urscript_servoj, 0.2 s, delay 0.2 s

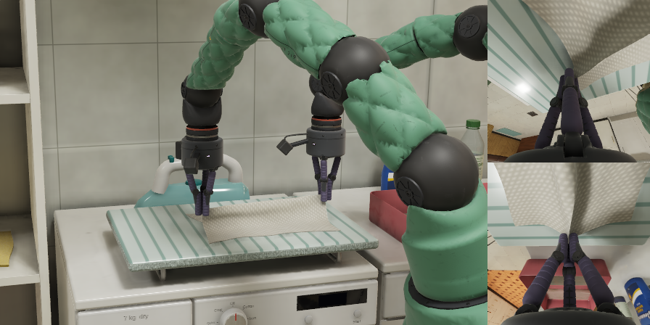R joints -26 61 9 57 -19 65 96, 612 112 108, -3 0 -100, 86 51 -2, 3. L joints 18 34 9 79 -24 56 -4, 576 390 109, -2 0 -100, 2 -100 0, 4. Torso joints 245. Camera -949 758 592, 93 -28 -24, -28 -96 1
servoj([-0.4604, 1.0570, 0.1515, 1.0034, -0.3306, 1.1317, 1.6744]) # right
rq_move(246) # right
servoj([0.3114, 0.5952, 0.1523, 1.3750, -0.4190, 0.9693, -0.0614]) # left
rq_move(246) # left
set_torso([0.245])

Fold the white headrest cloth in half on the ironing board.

servoj([-0.4854, 0.9624, 0.1090, 1.0336, -0.2128, 1.3739, 1.6592]) # right
rq_move(255) # right
servoj([0.2568, 0.5268, 0.0959, 1.3677, -0.4061, 1.2746, -0.0887]) # left
rq_move(254) # left
